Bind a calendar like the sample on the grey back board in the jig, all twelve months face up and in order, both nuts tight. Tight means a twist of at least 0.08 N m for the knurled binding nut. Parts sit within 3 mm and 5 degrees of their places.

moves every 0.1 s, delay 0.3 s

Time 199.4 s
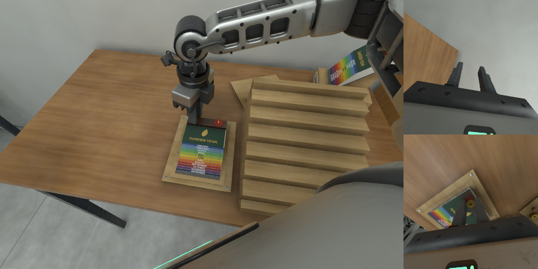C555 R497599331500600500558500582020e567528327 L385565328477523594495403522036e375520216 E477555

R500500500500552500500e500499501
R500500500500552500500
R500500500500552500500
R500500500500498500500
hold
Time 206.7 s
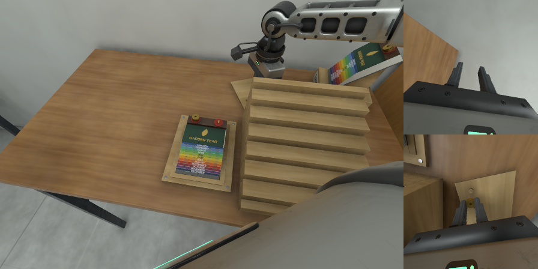C555 R543603360500600500472500596019e596530313 L385564328477523594495403522036e375519216 E477555

R462485496500468500500
R465488488500467500500
R467491482500467500500
R472494476500467500500
R478496470500467500500
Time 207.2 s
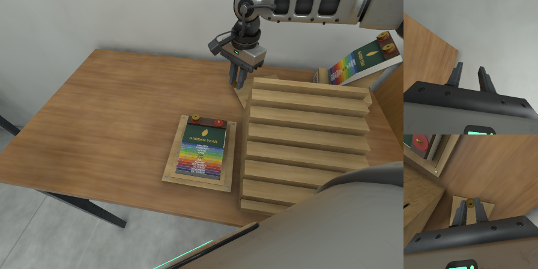C555 R525595360500600500430500572019e586527320 L385565328476523594495403522036e375519216 E477555

R485497463500467500500
R491499458500468500500e504495498
R496502458499474500500
R499504462499482500500
R501505474499490500500
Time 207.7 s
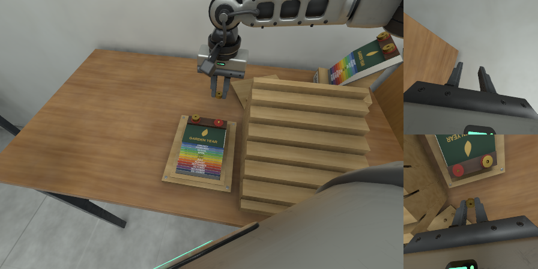C555 R513592343500600501401500516019e581526323 L385565328477523594495403522036e375519216 E477555

R502505485
R501506493
R501508498
hold
hold
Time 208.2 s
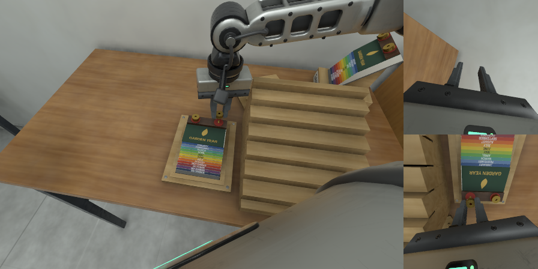C555 R513594328500600500400500492019e583526322 L385564328477523594495403522036e375519216 E477555

hold
R500500500
R500502501
R499504501
R499505500
R500506500
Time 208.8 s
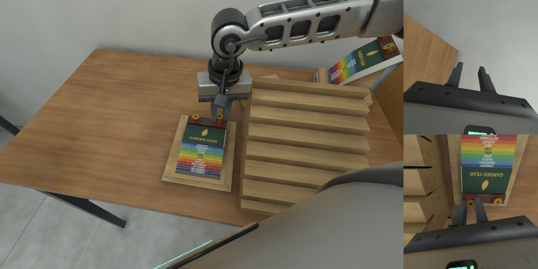C555 R513596328500600500400500492019e583527321 L385564328477523594495403522036e375519216 E477555

R501506500
R500505501
R500503500
hold
R500500500
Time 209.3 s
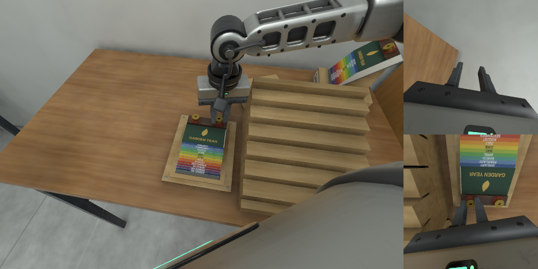C555 R513599329500600500400500492019e583528322 L385564328477523594495403522036e375519216 E477555

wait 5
R500500500500521500500
R500500500500543500500
R500501500500550500500
R500501500500550500500
R500501500500551500500e500501500
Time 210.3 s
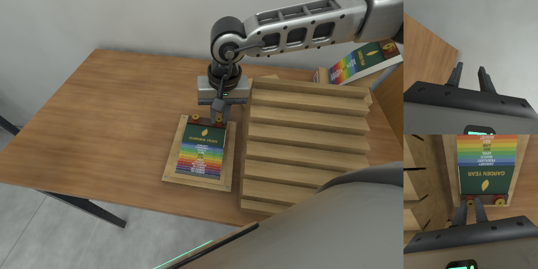C555 R513599329500600500400500505019e583528322 L385564328477523594495403522036e375519216 E477555

R500501500500551500500
R500501500500551500500
R500501500500551500500
R499501500500550500500e498499501
R499500501500550500500
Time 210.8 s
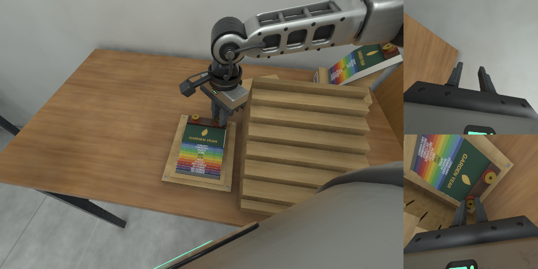C555 R513599329500600500447500585019e583530322 L385564328477523594495403522036e375519216 E477555

R499500501500551500500
R500501501500551500500
R500501500500551500500
R500501500500551500500
R500501501500551500500e500500500
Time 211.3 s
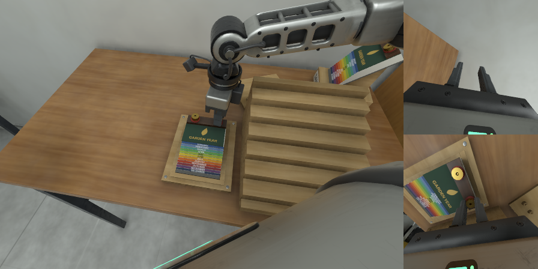C555 R513598329500600500540500592019e583530321 L385564328477523594495403522036e375519216 E477555

R500501501500550500500
R500501501500550500500
R500501501500551500500
R500501501500551500500e500501500
R501501501500551500500
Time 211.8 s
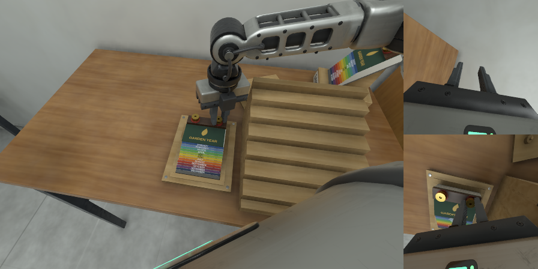C555 R513599329500600500598500519019e583532322 L385564328477523595495403522036e375519216 E477555

R501501501500551500500
R501501501500547500500
R501501501500529500500
R501501500500511500500
hold
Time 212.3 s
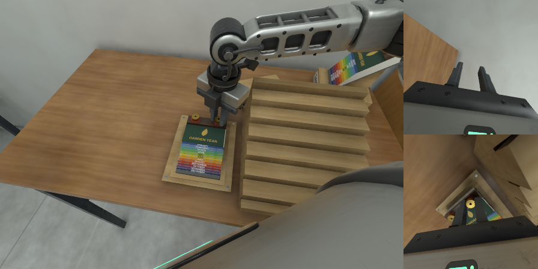C555 R512599329500600500571500430019e583533321 L385565328477523595495403522036e375519216 E477555

hold
R501501500500499500515
R501501500500499500509
hold
hold
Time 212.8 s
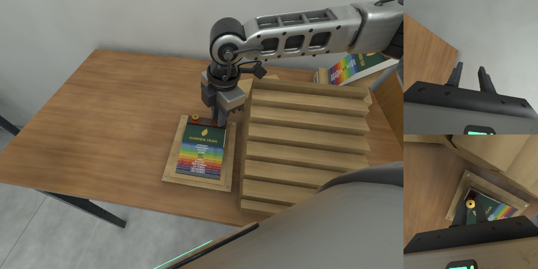C555 R512599329500600500550500413019e583534321 L385565328477523594495403522036e375519216 E477555

R500499500500496500500
R500500500500477500500e499494501
R500500500500457500500
R499500500500448500500
R500500500500446500500
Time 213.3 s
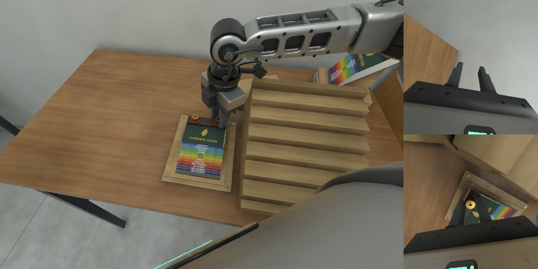C555 R513599329500600500552500415028e584534321 L385565328477523594495403522036e375519216 E477555

R500500500500446500500
R500500500500446500500
R500500500500446500500e501497500
R500500500500446500500
R500500500500446500500
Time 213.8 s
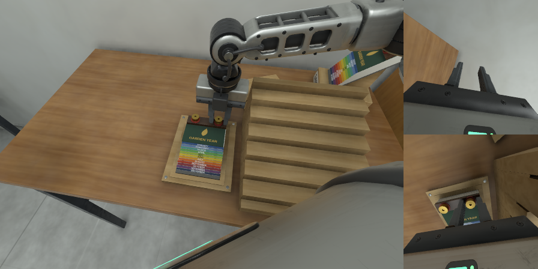C555 R513599329500600500600500492028e583532321 L385564328477523594495403522036e375519216 E477555

R500500500500446500500e499496501
R500500500500446500500
R500499500500446500500
R500499500500446500500
R500500500500446500500e500496500
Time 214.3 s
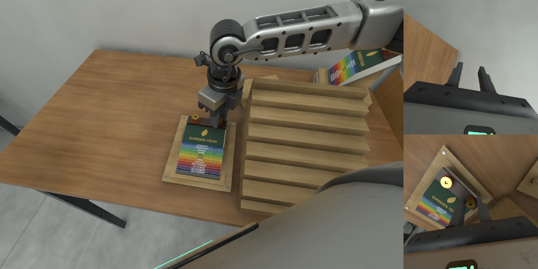C555 R513599329500600500558500581028e583530322 L385564328477523595495403522036e375519216 E477555

R500501500499446500500
R500500501500446500500
R500500500500446500500
R500500500500446500500
R500500500500446500500e498496501
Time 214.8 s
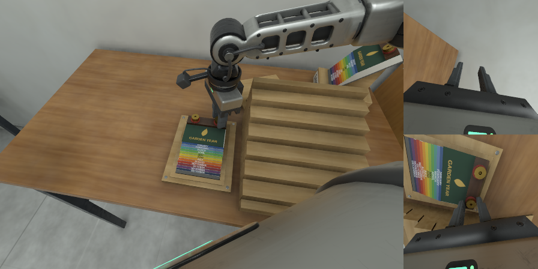C555 R513599329500600500460500592028e583530322 L385565328477523595495403522036e375519216 E477555

R500500500500446500500
R500500500500446500500
R500500500500449500500
R500500500500469500500
R500500500500490500500
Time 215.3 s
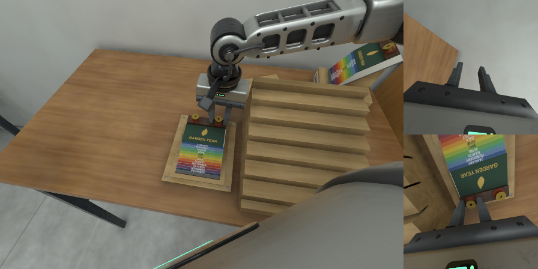C555 R513599329500600500401500512028e583528322 L385564328477523594495403522036e375519216 E477555

hold
R500500500500500500482
hold
hold
hold
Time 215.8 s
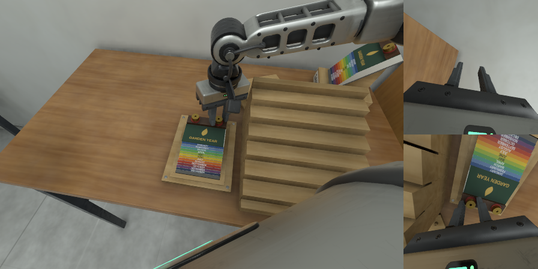C555 R513599329500600500407500464028e583529322 L385564328477523594495403522036e375519216 E477555

R500500500500504500500
R500500500500523500500
R500500500500543500500e499498501
R501500500500552500500
R501500500500554500500
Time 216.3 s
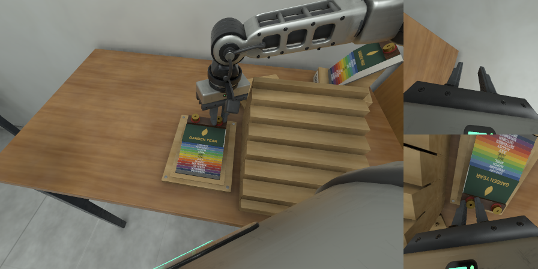C555 R513599329500600500404500471019e583529322 L385564328477523594495403522036e375519216 E477555

R501500500500554500500
R500500500500554500500
R500500500500554500500e501501500
R500500500500554500500
R500500500500554500500
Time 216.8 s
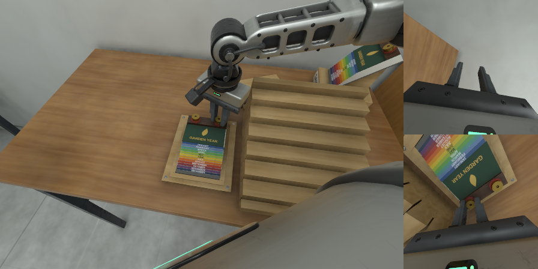C555 R513599329500600500423500564019e583529322 L385564328477523594495403522036e375519216 E477555

R500500500500554500500e501500500
R500500500500554500500
R500500500500554500500
R500500500500554500500
R500499500500555500500e501499500
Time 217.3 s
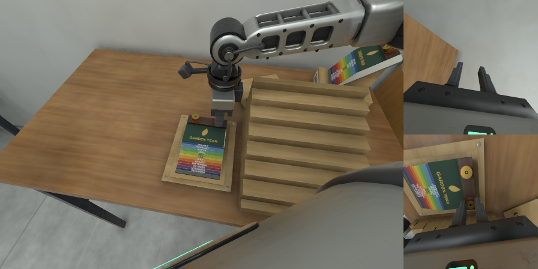C555 R513599329500600500516500599019e583530322 L385564328477523594495403522036e375519216 E477555

R500499500500555500500
R500499500500554500500
R500499500500554500500
R500499500500554500500
R500500500500554500500
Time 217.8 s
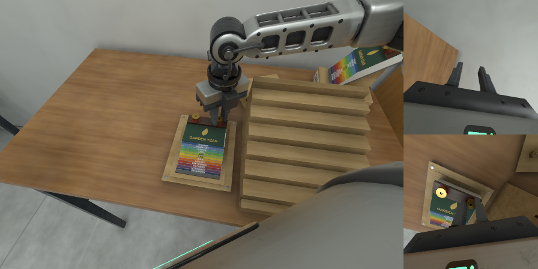C555 R513599329500600500593500536019e583531321 L385564328477523594495403522036e375519216 E477555

R500500500500554500500e499500500
R500499500500554500500
R500499500500550500500
R500500500500531500500
R500500500500511500500
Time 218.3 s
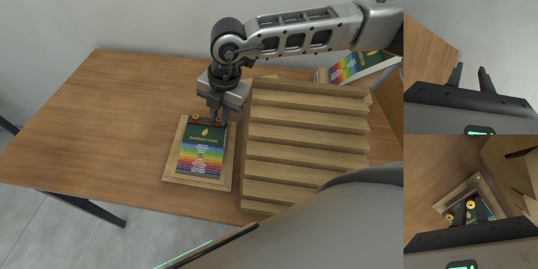C555 R513599329500600500579500438019e584533321 L385564328477523594495403522036e375519216 E477555

hold
hold
R500499500500500500515
R500499500500500500509
hold
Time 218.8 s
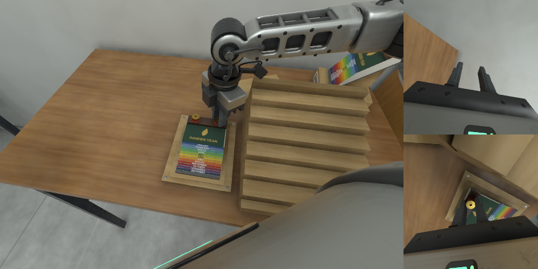C555 R513599329500600500550500413019e584533321 L385564328477523594495403522036e375519216 E477555

hold
R500500500500496500500
R500500500500477500500
R499501500500456500500e499497501
R499500500500448500500
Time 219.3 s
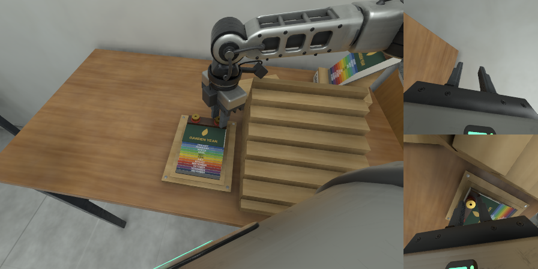C555 R513599329500600500551500414028e584533321 L385564328477523594495403522036e375519216 E477555

R500500500500446500500
R501500499500446500500
R500500499500446500500e499495501
R500500500500446500500
R500500500500446500500
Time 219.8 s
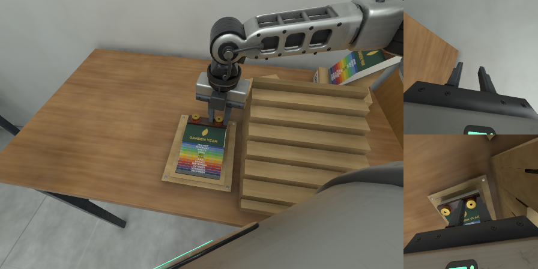C555 R513599329500600500598500482028e583532321 L385564328477523594495403522036e375519216 E477555

R500500500500446501500
R500500500500446501500e500495500
R500500500500446500500
R500500500500446500500
R500500501500446500500
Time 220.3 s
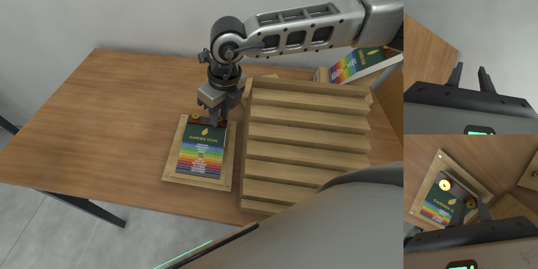C555 R513599328500600500566500575028e583531321 L385564328477523594495403522036e375519216 E477555

R500500501500446500500
R500500500500446500500
R500500500500446500500e501497500
R500500500500446500500
R500500500500446500500
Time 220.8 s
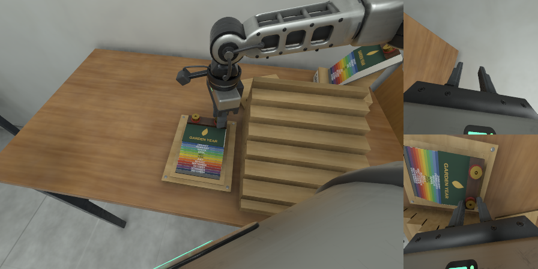C555 R513599329500600500469500595028e583530322 L385564328477523594495403522036e375519216 E477555

R500500500500446500500e500495501
R500500500500446500500
R500500500500446500500
R500500500500450500500
R500500500500469500500
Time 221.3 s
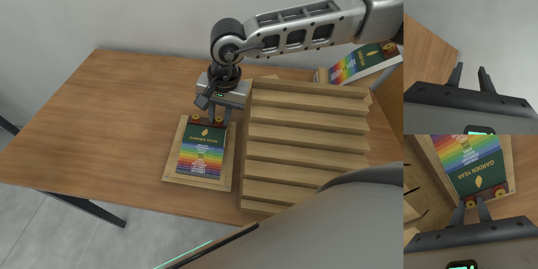C555 R513599329500600500403500522028e583529322 L385564328477523594495403522036e375519216 E477555

R500500500500489500500
hold
R500500500500500500481
hold
hold
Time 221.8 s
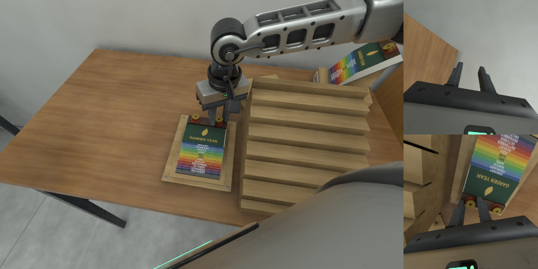C555 R513599329500600500407500464028e583528322 L385564328477523594495403522036e375519216 E477555

hold
hold
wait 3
R500500500500504500500
R500500500500523500500
R500500500500543500500
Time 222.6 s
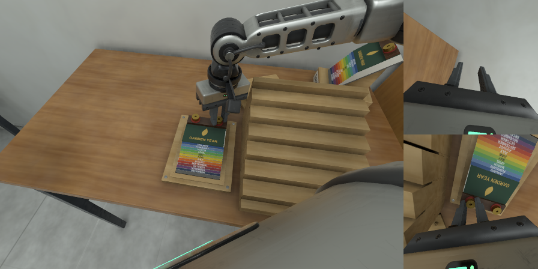C555 R513599329500600500407500464020e583528322 L385564328477523594495403522036e375519216 E477555

R500500500500552500500e500498501
R500500500500554500500
R500500500500554500500
R500500500500554500500
R500500500500555500500
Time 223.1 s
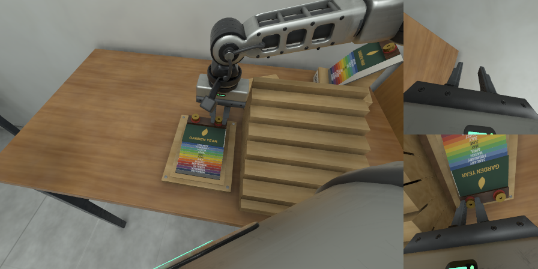C555 R513599329500600500404500528020e583528322 L385564328477523594495403522036e375519216 E477555

R500500500500555500500
R500500500500554500500e501499500
R500500500500554500500
R500500500500554500500
R500500500500554500500
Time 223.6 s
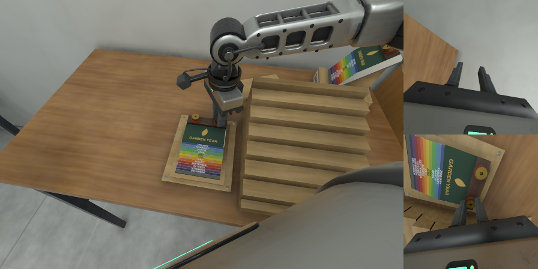C555 R513599329500600500476500597020e583530322 L385564328477523594495403522036e375519216 E477555

R500500500500554500500
R500500500500554500500e500500500
R500500500500554500500
R500500500500554500500
R500500500500554500500
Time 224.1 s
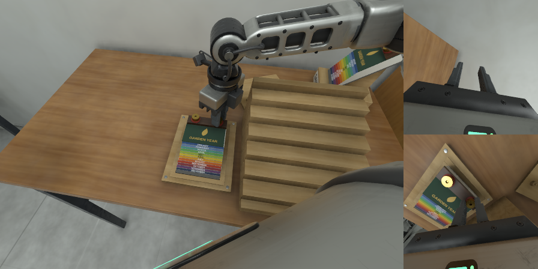C555 R513599329500600500571500571020e583531321 L385564328477523594495403522036e375519216 E477555

R500500500500554500500
R500500500500554500500e500499500
R500500500500554500500
R500500500500554500500
R500500500500551500500
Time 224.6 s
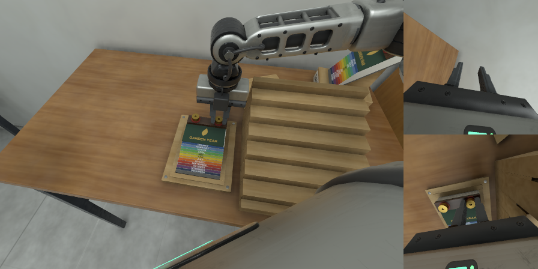C555 R513599329500600500597500475020e584533321 L385564328477523594495403522036e375519216 E477555

R500499500500531500500
R500499500500511500500
hold
hold
hold
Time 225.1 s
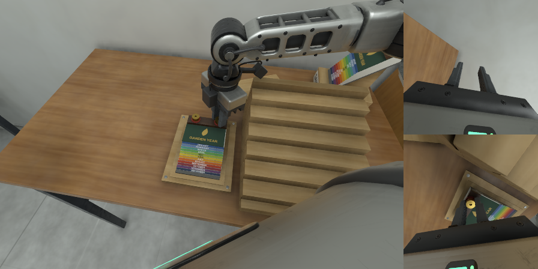C555 R513599329500600500551500414020e584533321 L385564328477523594495403522036e375519216 E477555

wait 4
R500499501500499500515
R500499501500500500508
R500499500
hold
hold
hold
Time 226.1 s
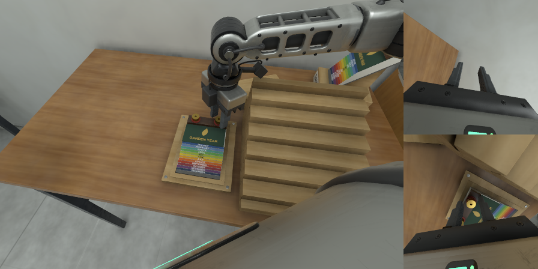C555 R513599329500600500550500413035e584533321 L385564328477523594495403522036e375519216 E477555

R500500500500487500500
R500500500500465500500e498495501
R500500500500451500500
R500500500500447500500
R500500500500446500500
R500500499500446500500
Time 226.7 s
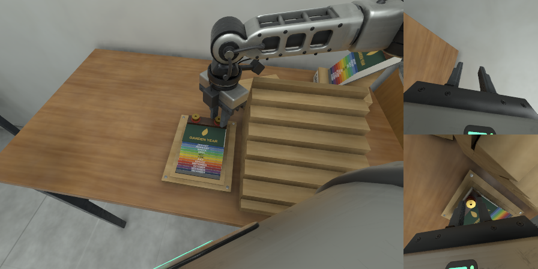C555 R513599329500600500570500428028e584532321 L385564328477523594495403522036e375519216 E477555

R500500499500446500500
R500500500500446500500e498495501
R500500501500446500500
R500500501500446500500
R500500500500446500500
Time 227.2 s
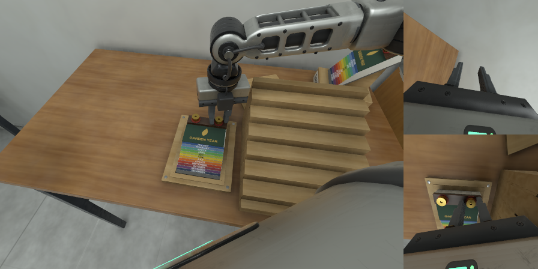C555 R513599329500600500597500522028e583532321 L385564328477523594495403522036e375519216 E477555

R500500500500446500500
R500500500500446501500e500496500
R500500500500446501500
R500500500500446500500
R500500500500446500500
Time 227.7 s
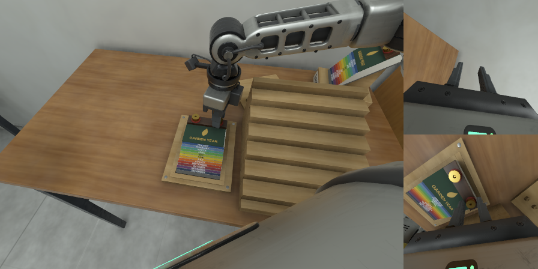C555 R513599329501600500531500595028e583531322 L385564328477523594495403522036e375519216 E477555

R500500500500446500500
R500500500500446500500e499495501
R500500500500446500500
R500499500500446500500
R500500500500446500500
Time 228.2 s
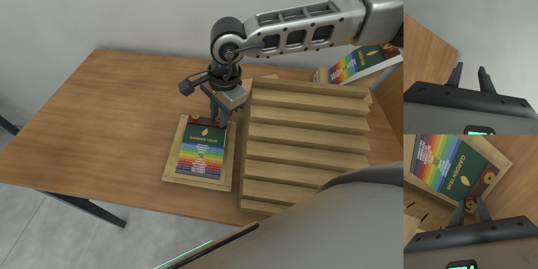C555 R513599329500600500434500575028e583530322 L385564328477523594495403522036e375519216 E477555

R500500500500446500500
R500500500500458500500
R500500500500480500500
hold
hold
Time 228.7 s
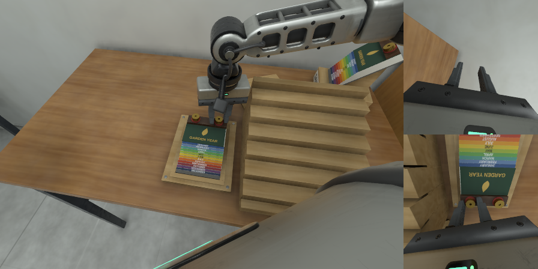C555 R513599329500600500402500481028e583528322 L385564328477523594495403522036e375519216 E477555

R500500500500500500482
hold
hold
hold
R500500500500513500500e499497501
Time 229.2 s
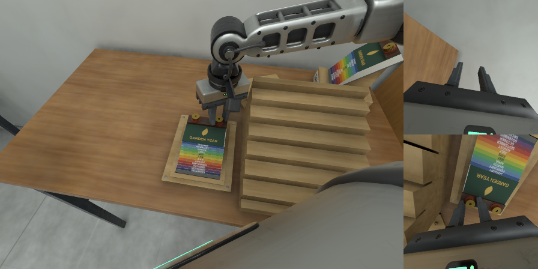C555 R513599329500600500407500464020e583528322 L385564328477523594495403522036e375519216 E477555

R500500500500535500500
R500500500500549500500
R500500500500553500500
R500500500500554500500e501500500
R500500500500554500500
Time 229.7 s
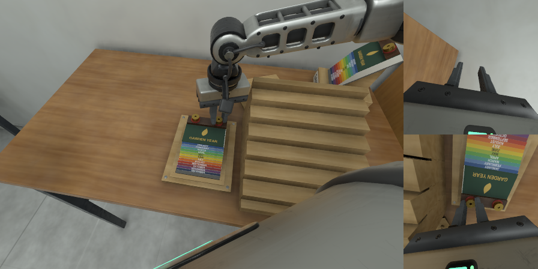C555 R513599329500600500401500488020e583528322 L385564328477523594495403522036e375519216 E477555

R500500500500554500500
R500500500500554500500
R500500500500554500500
R500500500500554500500e501499500
R500500500500554500500
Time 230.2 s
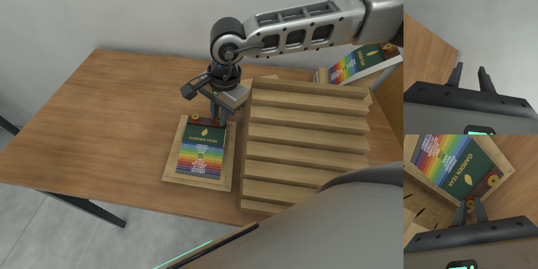C555 R513599329500600500438500579020e583529322 L385564328477523594495403522036e375519216 E477555

R500500500500554500500
R500500500500554500500
R500500500500554500500
R500500500500555500500e500500500
R500500500500555500500
